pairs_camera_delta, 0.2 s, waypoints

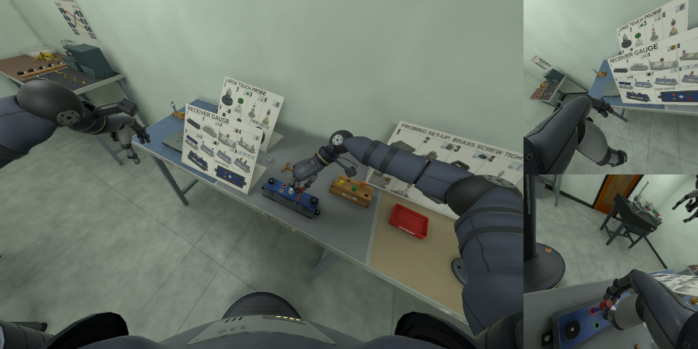R 151 54 668, 0 65 76, -97 18 -16, 10, tips 15 34 124, 24 59 125, 7 58 125, -10 43 56, -22 42 51. L -360 -76 517, 0 64 76, 17 75 -64, 73, tips 15 -3 125, 24 -91 126, 6 -91 126, -10 -40 66, -21 -39 59. Base. Head 0 50. Camera 680, 0 -64 -77

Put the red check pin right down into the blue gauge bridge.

R: position x=+0 y=+3 z=+4 grip=-10 thumb thumb_x=+1 thumb_y=+13 thumb_z=-4 index index_x=-1 index_y=-7 index_z=-3 middle middle_x=+0 middle_y=-6 middle_z=-3 ring ring_x=+0 ring_y=+0 ring_z=+0 little little_x=+1 little_y=+0 little_z=+0 | L: position x=+0 y=+0 z=+0 thumb thumb_x=+0 thumb_y=+0 thumb_z=+0 index index_x=+0 index_y=-1 index_z=+0 middle middle_x=+0 middle_y=-1 middle_z=+0 little little_x=+0 little_y=+0 little_z=+0 | base forward=+0 left=+0 turn_left=+0.0
